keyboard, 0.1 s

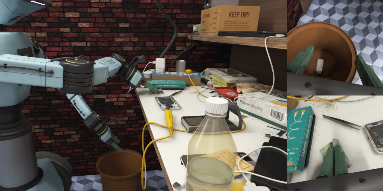R 52 251 931, 82 57 7, 9 0 -100, 3. L -140 618 1087, 63 77 14, 22 0 -97, 85. Camera 1027, 0 29 96, 100 0 0

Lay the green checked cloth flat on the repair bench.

R> f1 s1
